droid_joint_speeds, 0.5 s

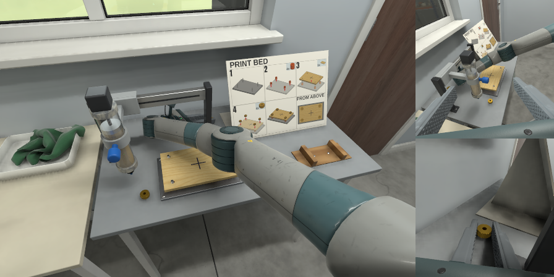R joints 67 -6 -87 36 6 -106 -68, 807 -194 20, 34 -89 -29, -93 -36 0, 27. L joints 23 66 30 130 -55 82 -10, 402 311 391, 37 -82 -44, -91 -41 0, 110. Torso joints 604. Base. Head -14 44. Camera 135 -17 573, 70 -17 -70, -24 -97 0

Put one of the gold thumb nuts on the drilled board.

[0.01, 0.02, 0.00, 0.05, 0.00, -0.03, -0.01, 1.00, 0.00, 0.00, 0.00, 0.00, 0.00, 0.00, 0.00, 0.14, 0.000, 0.000, 0.000, 0.000, 0.00, 0.00]
